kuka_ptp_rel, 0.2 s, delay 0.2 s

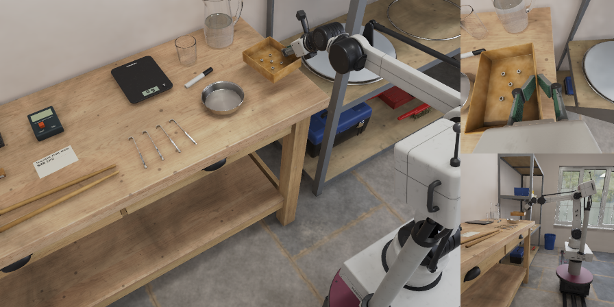R joints 1 7 100 5 42 -11, 774 5 1001, 74 5 -67, 12 -99 5, 3. Torso joints 19. Camera -201 778 1958, 55 -30 -78, -51 -86 -4

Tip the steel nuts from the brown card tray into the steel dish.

PTP_REL {A1 -2.25, A2 -1.13, A3 -0.75, A4 -1.07, A5 0.74, A6 0.51}
GRIP(0.2)
